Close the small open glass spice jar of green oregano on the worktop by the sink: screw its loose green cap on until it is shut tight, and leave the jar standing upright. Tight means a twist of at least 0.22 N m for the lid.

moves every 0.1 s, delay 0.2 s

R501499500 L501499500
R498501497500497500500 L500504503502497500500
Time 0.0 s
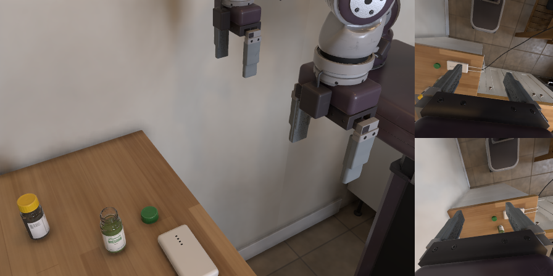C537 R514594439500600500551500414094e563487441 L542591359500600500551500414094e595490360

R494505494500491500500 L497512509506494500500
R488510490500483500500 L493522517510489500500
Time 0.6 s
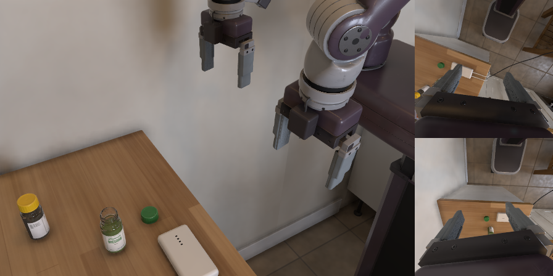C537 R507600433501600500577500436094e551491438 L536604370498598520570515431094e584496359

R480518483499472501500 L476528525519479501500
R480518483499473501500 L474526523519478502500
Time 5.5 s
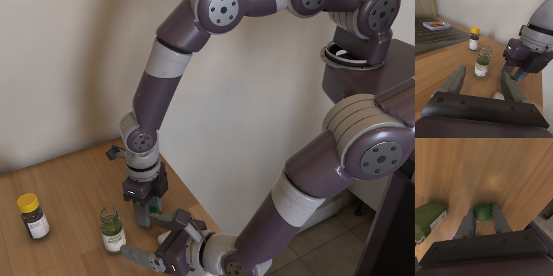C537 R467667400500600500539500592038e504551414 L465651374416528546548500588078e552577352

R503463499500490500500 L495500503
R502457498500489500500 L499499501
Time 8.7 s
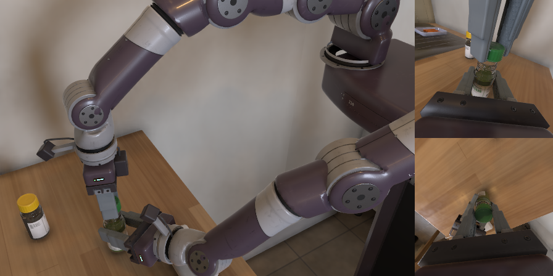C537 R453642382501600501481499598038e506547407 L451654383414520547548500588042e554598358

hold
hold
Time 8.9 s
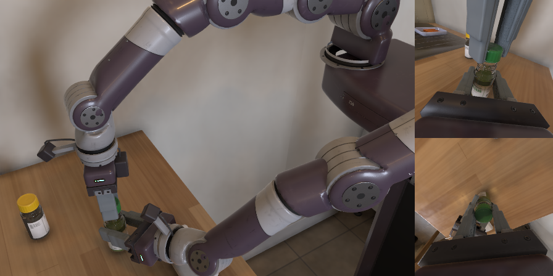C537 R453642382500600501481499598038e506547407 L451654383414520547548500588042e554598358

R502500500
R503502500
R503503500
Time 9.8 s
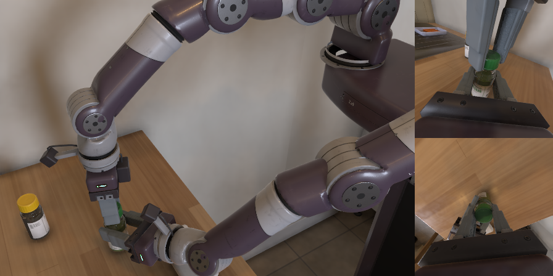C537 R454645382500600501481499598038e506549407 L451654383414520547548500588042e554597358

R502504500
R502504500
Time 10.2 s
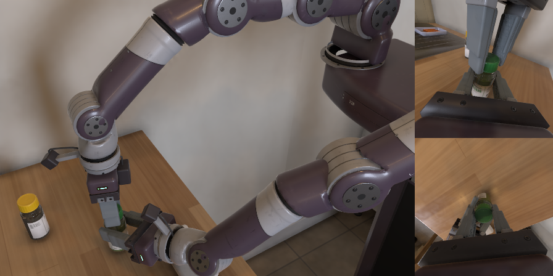C537 R454646382500600500481500598038e506550407 L451654383414520547548500588042e554598358

hold
R502499500
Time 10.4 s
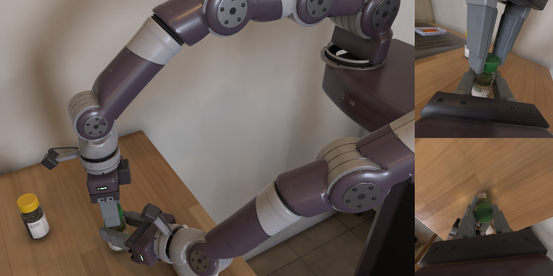C537 R454646382500600500481500598038e506550407 L451654383414521547548500588042e554597358

hold
hold
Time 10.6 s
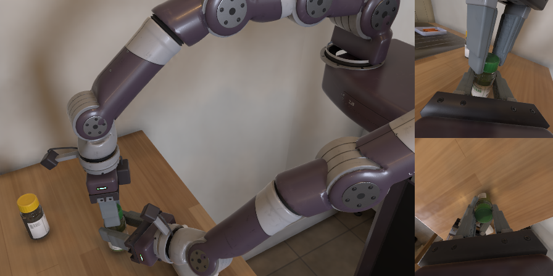C537 R454646382500600500481500598038e506550407 L451654383414520547548500588042e554598358

R502499500500502500500
R502499500500516500500
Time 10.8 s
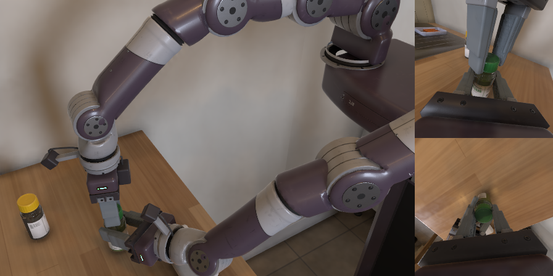C537 R454646382500600500481500598038e506550407 L451654383414520547548500588042e554598358

R502500499500532500500
R502500499500544500500
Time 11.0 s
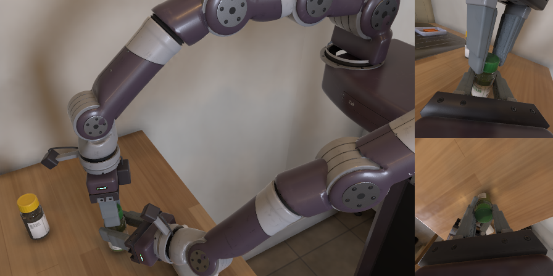C537 R454646382500600500491500600038e506550407 L451654383414520547548500588042e554598358

R502501499500552500500
R501500499500555500500
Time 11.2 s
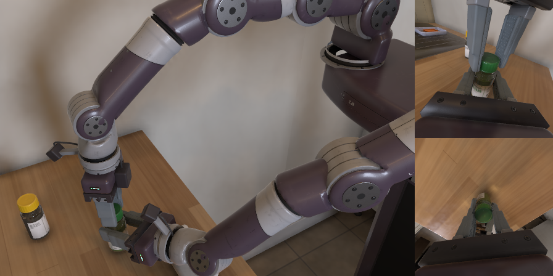C537 R454646382500600500523500597038e506550407 L451654383414520547548500588042e554598358

R501500499500555500500
R501501499500555500500
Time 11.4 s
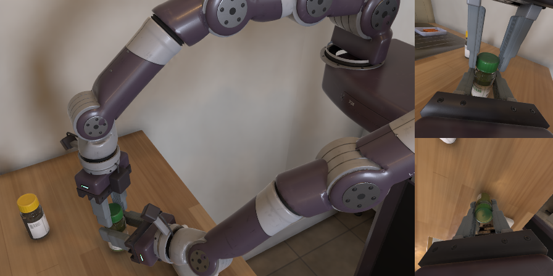C537 R454646382500600500561499579038e506551407 L451654383414520547548500588042e554598358

R501500499500555501500
R501500499500555501500
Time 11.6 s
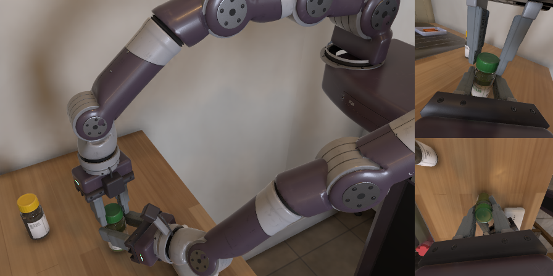C537 R453646382501600500588499548038e506551407 L451654383414520547548500588042e554598358

R501500499500555500500
R501500499500555500500
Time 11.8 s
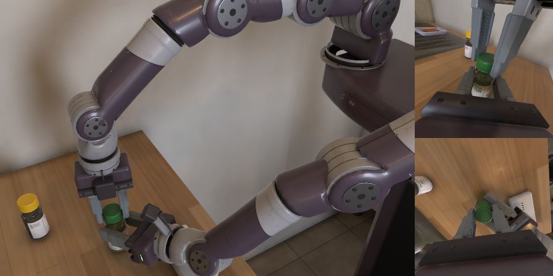C537 R453646382500600501600500508038e506551407 L451654383414520547548500588042e554598358

R501500499500555501500
R501501499500555501500
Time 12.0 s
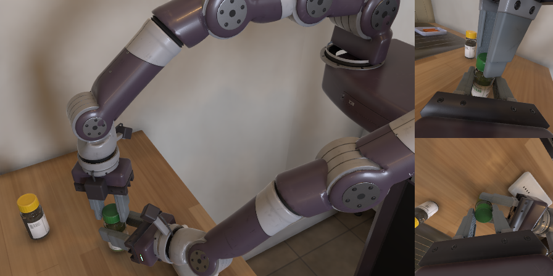C537 R453646382501600501594499467038e506551407 L451654383414520547548499588042e554598358

R500500499500555501500
R500500500500555501500
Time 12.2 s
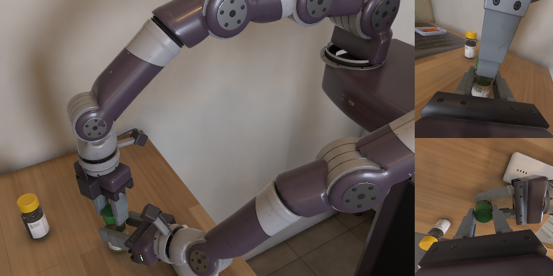C537 R453647382501600501573500431038e506551407 L451654383414520547548499588042e554598358

R500500500500555501500
R500500500500555501500
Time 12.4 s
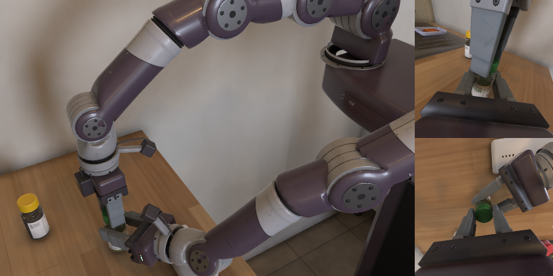C537 R453647382501600501538500408038e506551407 L451654383414520547548499588042e554598358

R501500500500555501500
R501500500500555501500
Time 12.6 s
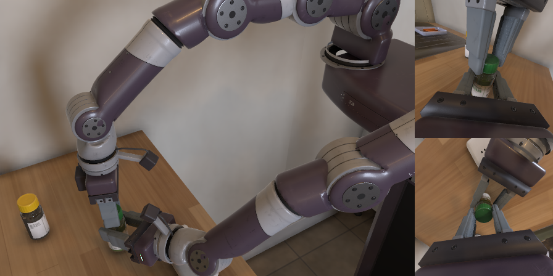C537 R453647382501600500497500400038e506552407 L451654383414521547548499588042e554598358

R501500500500554501500
R501500500500549501500
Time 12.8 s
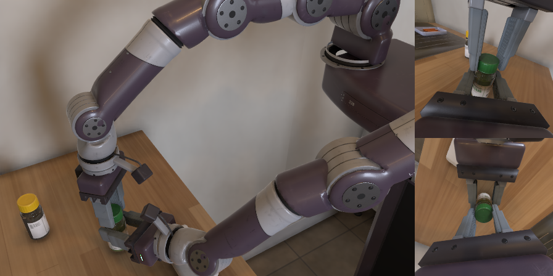C537 R453647382501600500457500410038e506551407 L451654383414520547548500588042e554598358

R501500500500543501500
R501500500500536501500
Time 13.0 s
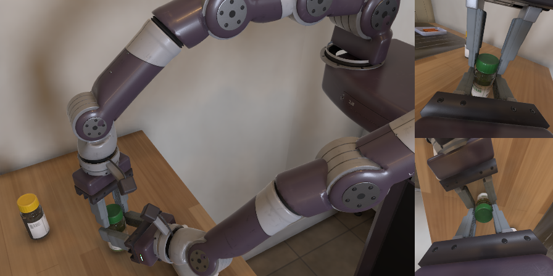C537 R454647382500600500426500432038e506551407 L451654383414521547548500588042e554598358

R501501500500529500500
R501501500501521500500
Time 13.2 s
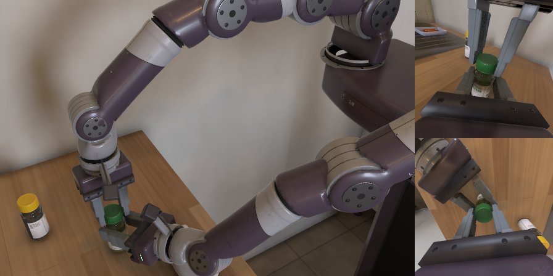C537 R454647382500600500411500455038e506551407 L451654383414520547548500588042e554598358

R501501500501514501500
R501501500500508501500
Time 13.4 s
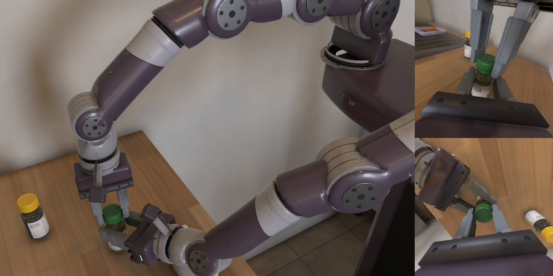C537 R454647382501600500405501470038e506552407 L451654383414521547548499587042e554598358

hold
hold
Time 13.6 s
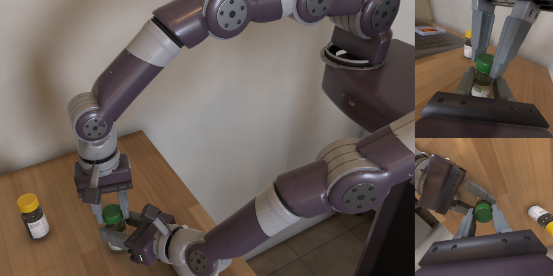C537 R454647382500600500403500476038e506551407 L451654383415520548549500587042e554598358

R502499500500500500500 L502498500500500500500
hold
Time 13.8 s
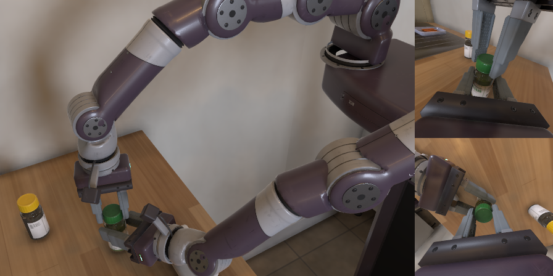C537 R454647382500600500403500476038e506551407 L451654383415521548549500587042e554598358

hold
hold
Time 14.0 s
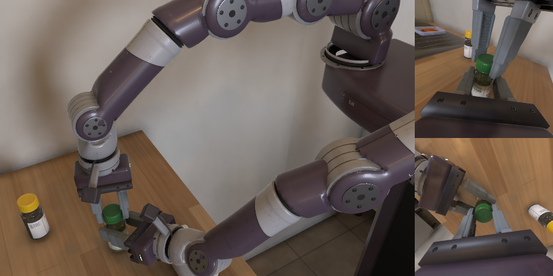C537 R454647382501600500403501476038e506551407 L451654383415521548549500587042e554598358

R502499500500500500525 L502498500500500500528
hold
hold
